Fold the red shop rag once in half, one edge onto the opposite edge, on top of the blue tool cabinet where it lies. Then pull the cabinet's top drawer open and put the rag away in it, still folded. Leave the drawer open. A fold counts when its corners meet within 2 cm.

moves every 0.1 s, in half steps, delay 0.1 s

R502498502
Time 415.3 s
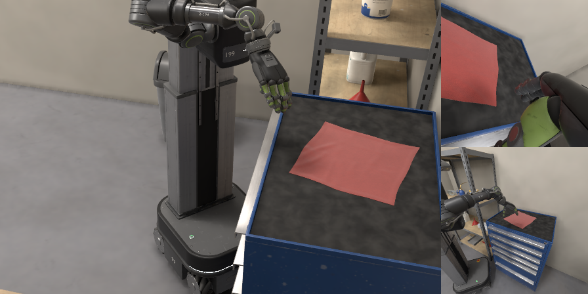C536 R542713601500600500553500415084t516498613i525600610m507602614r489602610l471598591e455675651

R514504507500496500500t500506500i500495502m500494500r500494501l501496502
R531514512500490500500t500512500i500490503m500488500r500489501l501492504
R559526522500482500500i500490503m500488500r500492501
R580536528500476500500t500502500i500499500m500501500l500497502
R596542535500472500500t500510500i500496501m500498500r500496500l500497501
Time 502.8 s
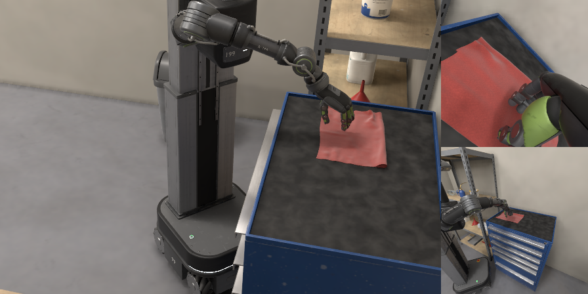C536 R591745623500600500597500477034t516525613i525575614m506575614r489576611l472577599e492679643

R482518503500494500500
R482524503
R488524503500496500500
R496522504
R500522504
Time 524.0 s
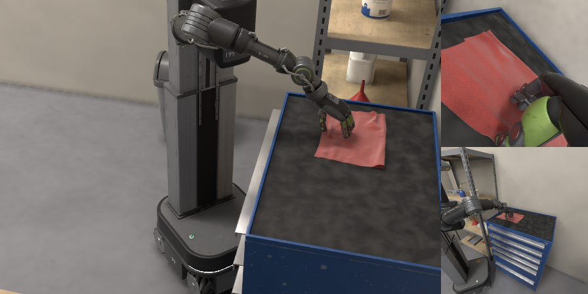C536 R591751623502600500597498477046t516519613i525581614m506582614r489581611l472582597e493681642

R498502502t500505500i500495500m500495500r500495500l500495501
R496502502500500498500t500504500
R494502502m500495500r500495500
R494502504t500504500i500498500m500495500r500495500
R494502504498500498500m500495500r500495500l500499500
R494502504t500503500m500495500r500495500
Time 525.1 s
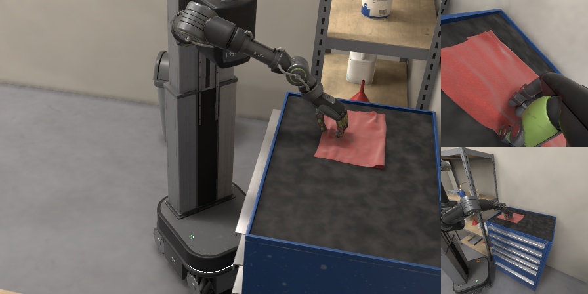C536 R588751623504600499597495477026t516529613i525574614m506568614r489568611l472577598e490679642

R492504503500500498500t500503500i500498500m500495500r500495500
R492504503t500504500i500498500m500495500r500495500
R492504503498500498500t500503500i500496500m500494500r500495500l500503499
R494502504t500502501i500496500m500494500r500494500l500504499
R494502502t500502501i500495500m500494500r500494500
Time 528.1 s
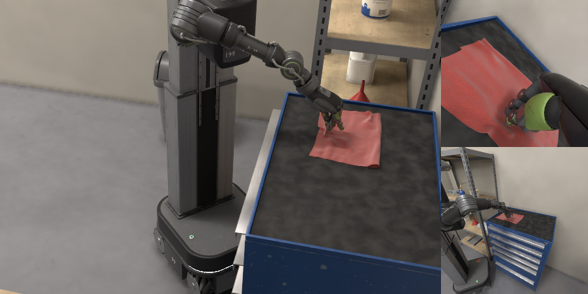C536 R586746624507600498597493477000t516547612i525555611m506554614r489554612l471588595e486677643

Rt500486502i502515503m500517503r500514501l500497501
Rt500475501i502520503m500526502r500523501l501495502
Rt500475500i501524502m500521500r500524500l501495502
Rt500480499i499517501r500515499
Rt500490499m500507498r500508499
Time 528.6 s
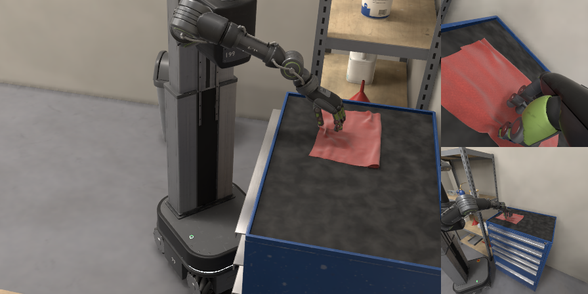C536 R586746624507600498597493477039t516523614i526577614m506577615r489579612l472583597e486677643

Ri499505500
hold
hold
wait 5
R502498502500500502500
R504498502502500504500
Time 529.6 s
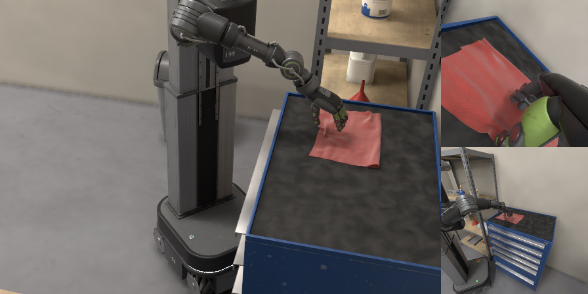C536 R586746624507600498597493477047t516518613i525582614m506582614r489582612l472583597e486677643

R506498502502500504500
R508496503500500504500
R508496501500500506500
R506496500502500506500
R506500500502500506500
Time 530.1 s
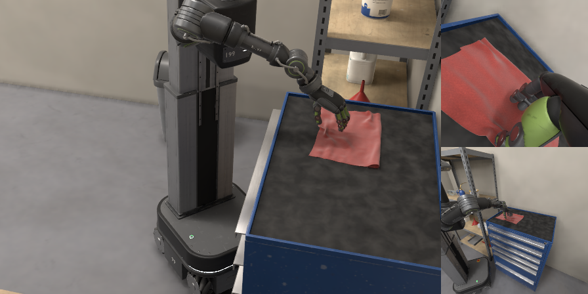C536 R587746623502600500597498477047t516518613i525582614m506582614r489582611l472583597e489678643

R506504500
R506508502500500504500e508510495
R502512502e504510494
R500516502
R500518502
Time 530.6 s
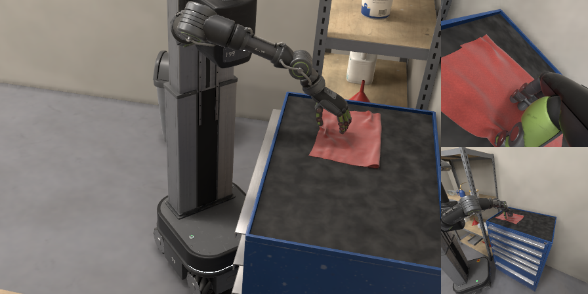C536 R588748623500600500597500477047t516518613i525582614m506582614r489582611l472583597e490679642

R500516502
R500516502
R500512502
hold
hold
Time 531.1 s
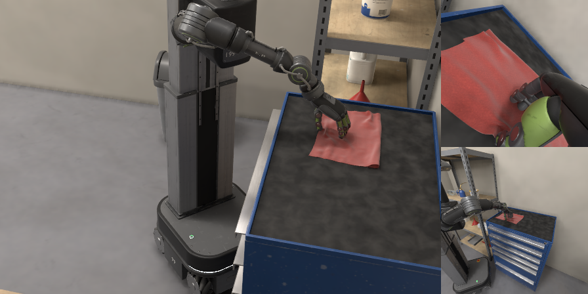C536 R588751623500600500597500477047t516518613i525582614m506582614r489582612l472583597e491680642

R490502505
R477502508
R461502509
R449502511
R441502512500498500500m500499500
R439502512
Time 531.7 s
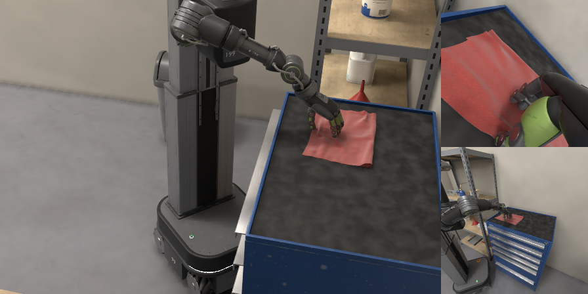C536 R580752625501600500597499477048t516519613i525582614m506583614r489582612l472583597e483677643

R441502512
R445500512502498502500m500499500
R459488511
R477472506
R508460499
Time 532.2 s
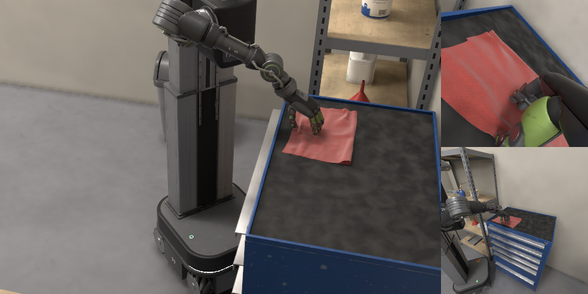C536 R568750627500600500598500478047t516519613i525582614m506582614r489582611l472583597e471676644

R533462492
R563476484e551508487
R582490476
R592498472
R590498472
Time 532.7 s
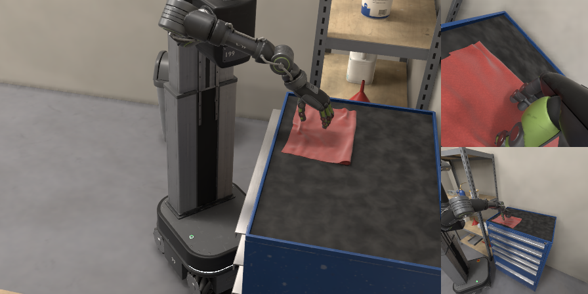C536 R580744623500600501598501479047t516519613i525582614m506582614r489582611l472583597e484678642

R575496481
R555496488
R530496494
hold
R502498500
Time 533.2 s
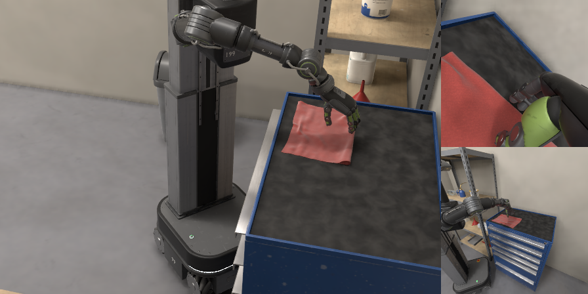C536 R594744619499600501598501479047t516519613i525582614m506582614r489582612l472583597e496682642

hold
hold
hold
R507508490498502498500
R513516479
R514526477498502498500
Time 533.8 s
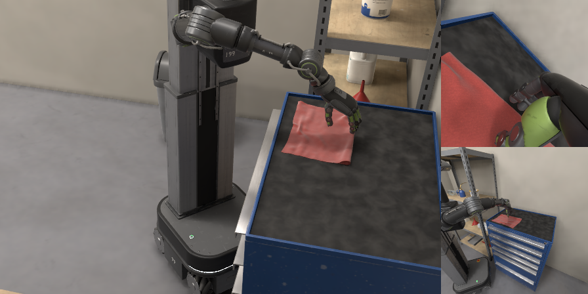C536 R594745617501600500597499478047t516519613i525582614m506582614r489582612l472583597e497683642

R511528485500502498500
R505528492
R502524500
R500516502
hold
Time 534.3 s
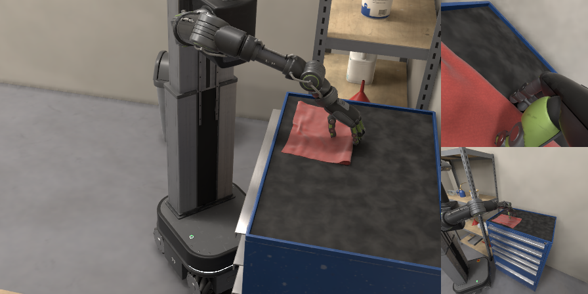C536 R596751614502600500597498477047t516518613i525582614m506581614r489582611l472583597e499686641

hold
hold
R504504502t500505500i500495500m500495500r500495500l500497501
R506504502
R506504500i500494500m500495500l500497501
R506504500498500498500t501505500i500494500m500495500r500495500l500496501
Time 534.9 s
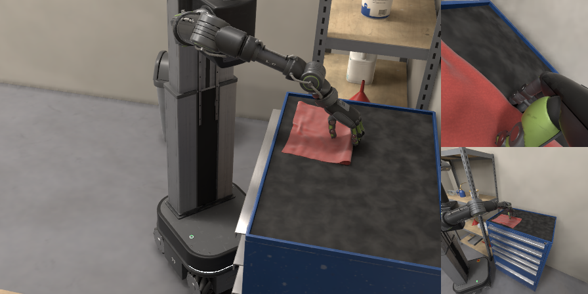C536 R597751614501600500597499477040t516520613i525575614m506577614r489578612l472581598e500687641

R508504501i500493500m500495500r500495500l500496501
R508504501t500504500i500494499m500495500r500494500l500495501
R508506501500500498500t500505500m500495500r500494500l500495501
R508506501t500505500i500498500m500495500r500494500l500495501
R506506500500500498500t501505500i500501500m500495500r500494500l500495500
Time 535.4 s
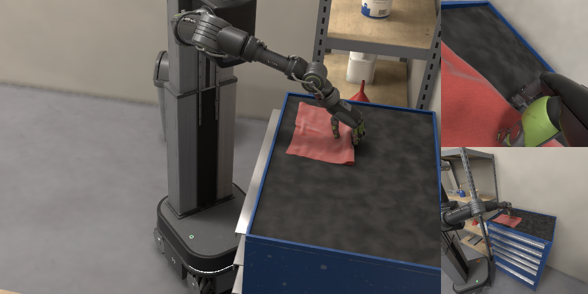C536 R598751614503600499597497477029t515524613i525566613m506571614r489570612l472574599e501687641

R506506500t501506500m500495500r500494500l500495500
R508506501500500498500t501506500i500496499m500495500r500494500
R508506501t500506500i500494499m500495500r500494500l500500501
R508506501t500506500i500494499m500495500r500493500
R508506501t500506500i500495499m500495500r500493500l500499500
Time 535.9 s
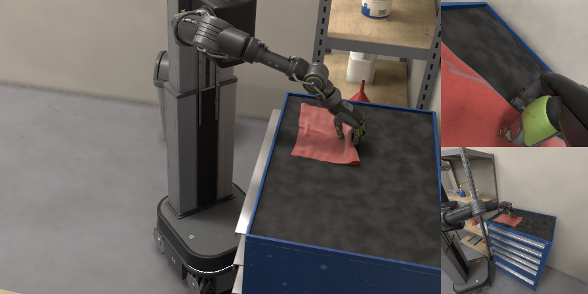C536 R600751613504600499597496477016t516530614i525560612m506563614r489562612l472570599e502688641

R508506501498500498500t501507500i500496499m500495500r500493499l500495500
R508506501t501507500i500496499m500495500r500493499l500494500
R506506500t501507500i500496499m500494500r500494499l500494500
Rt500507500i500496499m500494500l500495500
Rt500507499m500494500l500495499
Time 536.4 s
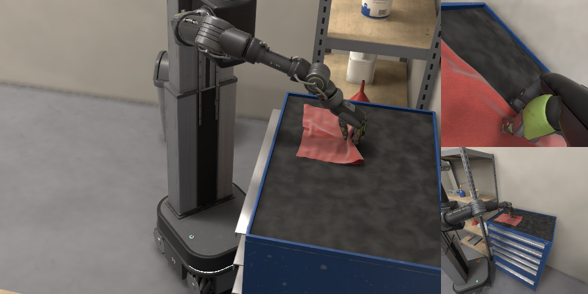C536 R601751613505600499597495477002t516537614i525555611m506556615r489553611l472562599e503688641

R502506502t500508498m500495499l500495499
Rt501509498m500497499l500494499
Rt502513497i499496499m500496498
Rt502518495i499495498m499495497
Rt502518494i499494498
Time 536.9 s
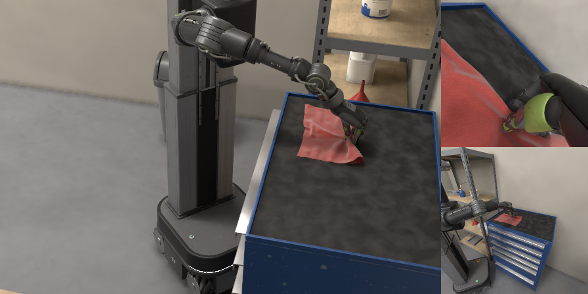C536 R602751613505600499597495477000t516539614i525553610m507555616r489551611l472554598e503689641

Rm499494497
Rt503518494m500493497
hold
hold
Rt502509497i499500500m500499499r500505501l499505501
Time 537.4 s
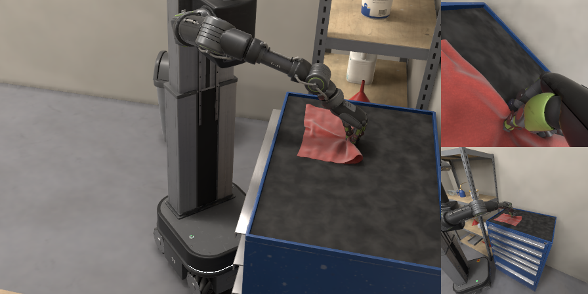C536 R602751613505600499597495477000t515540614i526554610m507555616r489551611l472553598e503689641

Rt501498499i500510502m500508499r500512502l499510502
Rt501489500i500515503m500514499r500518501l500517501
Rt500487500i500516503m500514499l500512501
Rt500486500i499512502m499510500l501507500
Rt500488500i499506501m499504500r500505499l500507500
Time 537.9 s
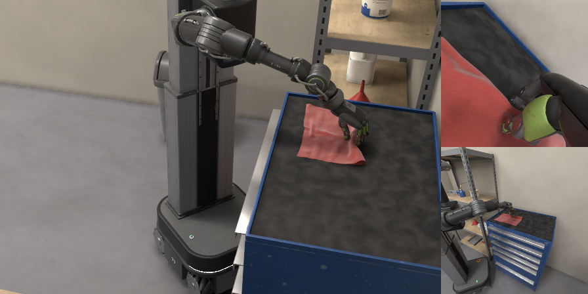C536 R602751613505600499597495477020t516533613i525569614m507569614r489568612l472567600e503689641

Rt500490499
hold
Rt500494500
Rt501504501i500498500m500498500r500495500l501495500
Rt502517497i500493499m500495499
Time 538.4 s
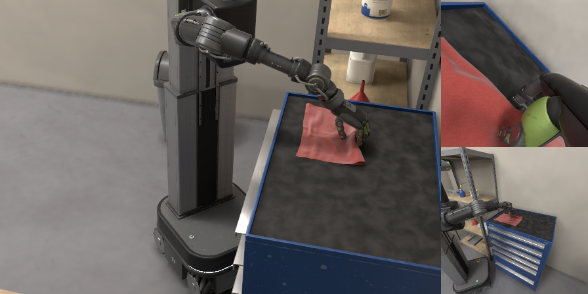C536 R602751613505600499597495477028t516526612i524570614m506570614r489570611l472571599e503689641

Rt500500502i501500500m501500500r500501500l500501500
Rt500499501i500499500m500499500r500502500l500502500
Rt500505499i500495499m500496499r500497500l500497500
Rt501514495i499489498m500493498r500493500l500493500
R500502502t501510497i499493499m500495499l500493500
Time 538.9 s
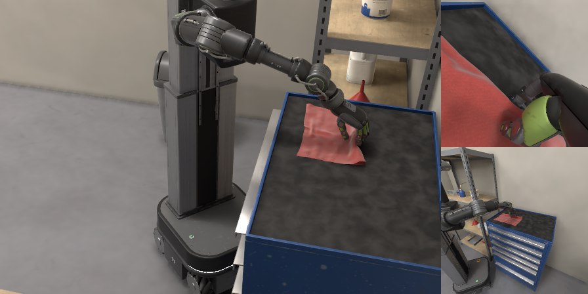C536 R602752613505600499597495477010t517538611i524563613m506565613r489565611l472567599e503689641

R500494502t500503500m500497500r500494500l500495500
R500486502t500496502i500501500r500495500l500496500
R500482502t500495502l500496500
R500482502t500496502i501501500m500499500r500496500l500496500
R500474502t499497502m500498501
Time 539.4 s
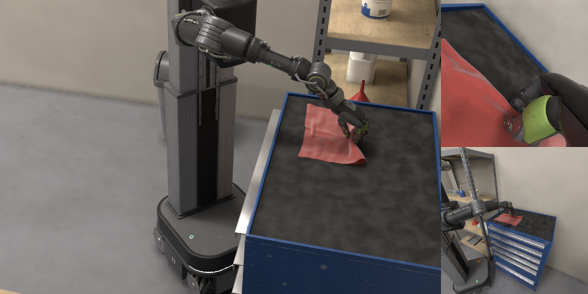C536 R602750613505600499597495477005t517538611i524558612m506562613r489558611l472560599e503688642

R500464504r500497500l500497500
R501456514500504500500i501502501r500497500e492482505
R500456530500510500500t500501501m500497500r500496500l500497499
R502468556502522502500t500501500i500501500
R504484580502530502500l500499500
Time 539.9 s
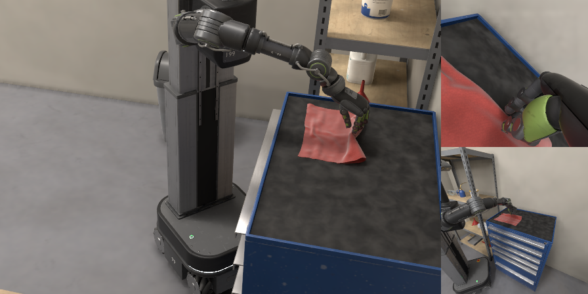C536 R602741618505600499595495470006t516537613i525559612m506559614r489554612l472554598e501681644

R505496597502536504500t500496500i500508502m500509500r500512500l500514501
R503498598502538504500t500493500i500512502m500513500r500516500l499518501
R501498596502540504500m500510500r500514500l500513501
R502498592502538504500t500495501m500506500
R502498582502534504500r500505499l500506500
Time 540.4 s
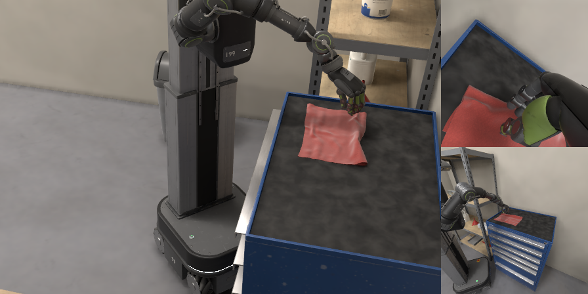C536 R602740640501600499582498442022t516531613i525570614m506569614r489568612l472567600e509663665

R501504568502528502500t500499500e526482564
R501516544502518502500e521494540
R500524524r500501500e517502519
R502518506500502500500e512504507
R500508502
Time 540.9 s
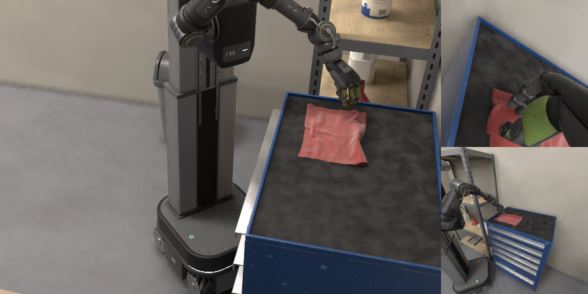C536 R603744650500600500573500431024t516530613i525570614m507570614r489571611l472572599e514661675

hold
hold
hold
Re497504484
R500500502e491512463
